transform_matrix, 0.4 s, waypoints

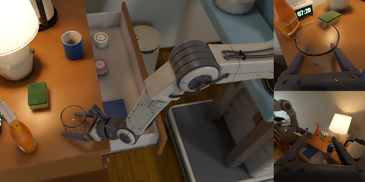R 458 -315 1196, 82 57 -9, 58 -81 8, 80. L 902 73 844, 71 -48 -51, -57 -83 0, 74. Camera 839 517 1675, -18 -53 -82, -97 22 7
right matrix: 0.025 0.579 0.815 0.458 0.117 -0.812 0.573 -0.315 0.993 0.081 -0.087 1.196; gripper: 0.080
left matrix: 0.422 -0.565 0.709 0.902 -0.292 -0.825 -0.484 0.073 0.859 -0.003 -0.513 0.844; gripper: 0.074

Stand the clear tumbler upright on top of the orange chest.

right matrix: 0.024 0.579 0.815 0.458 0.117 -0.812 0.572 -0.315 0.993 0.081 -0.087 1.196
left matrix: 0.422 -0.565 0.709 0.900 -0.291 -0.825 -0.484 0.075 0.859 -0.002 -0.513 0.845; gripper: 0.080
